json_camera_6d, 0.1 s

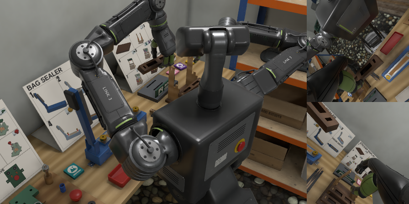R 151 -192 1367, -14 65 75, -82 -50 28, 45, tips 15 17 124, 24 77 125, 6 76 125, -10 40 66, -21 39 59. L 18 -152 1161, -19 42 89, -66 -73 20, 24, tips 15 -30 124, 24 -68 125, 6 -68 124, -10 -42 56, -22 -42 51. Base. Camera 946, 0 -80 -60
{"right": {"position": [0.151, -0.192, 1.367], "rotation": [-0.558, 0.574, -0.599, -0.819, -0.499, 0.285], "gripper": 0.045, "thumb": [0.015, 0.017, 0.124], "index": [0.024, 0.077, 0.125], "middle": [0.006, 0.076, 0.125], "ring": [-0.010, 0.040, 0.066], "little": [-0.021, 0.039, 0.059]}, "left": {"position": [0.018, -0.152, 1.161], "rotation": [-0.730, 0.543, -0.414, -0.656, -0.727, 0.204], "gripper": 0.024, "thumb": [0.015, -0.030, 0.124], "index": [0.024, -0.068, 0.125], "middle": [0.006, -0.068, 0.124], "ring": [-0.010, -0.042, 0.056], "little": [-0.022, -0.042, 0.051]}, "base": [0.000, 0.000, 0.000]}

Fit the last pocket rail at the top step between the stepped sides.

{"right": {"position": [0.151, -0.192, 1.368], "rotation": [-0.559, 0.572, -0.600, -0.818, -0.499, 0.286], "gripper": 0.044, "thumb": [0.015, 0.017, 0.124], "index": [0.024, 0.077, 0.125], "middle": [0.006, 0.076, 0.125], "ring": [-0.010, 0.040, 0.066], "little": [-0.021, 0.039, 0.060]}, "left": {"position": [0.019, -0.153, 1.161], "rotation": [-0.730, 0.540, -0.418, -0.656, -0.725, 0.209], "gripper": 0.009, "thumb": [0.019, -0.064, 0.107], "index": [0.022, -0.048, 0.118], "middle": [0.005, -0.049, 0.116], "ring": [-0.011, -0.043, 0.056], "little": [-0.022, -0.042, 0.051]}, "base": [0.017, -0.023, 0.001]}
